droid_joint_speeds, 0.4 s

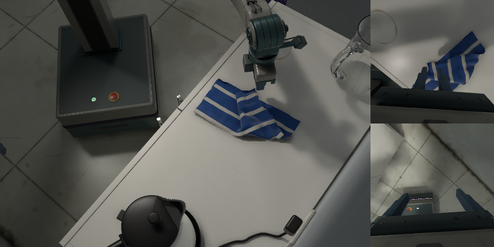R joints 24 0 88 0 -112 0, 599 -239 749, 0 0 -100, 0 -100 0, 110. L joints 27 46 83 44 -112 84, 557 580 876, 0 0 -100, 100 0 0, 24. Torso joints 710. Camera 1101 413 1839, -42 -4 -91, 10 99 -9

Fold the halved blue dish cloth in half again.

[0.00, 0.00, 0.00, 0.00, 0.00, 0.00, 0.00, -0.13, -0.03, 0.06, -0.03, 0.10, 0.51, 0.84, 0.000]
